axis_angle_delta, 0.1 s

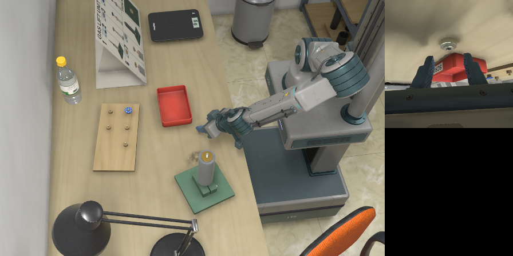R 444 112 46, 40 -51 -76, 77 63 -1, 46. Camera 625 968 1341, -9 -54 -83, -99 13 2

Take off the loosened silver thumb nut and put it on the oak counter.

position: 0.1 -0.2 -0.5; rotation: -0.22 0.66 0.72 0.1
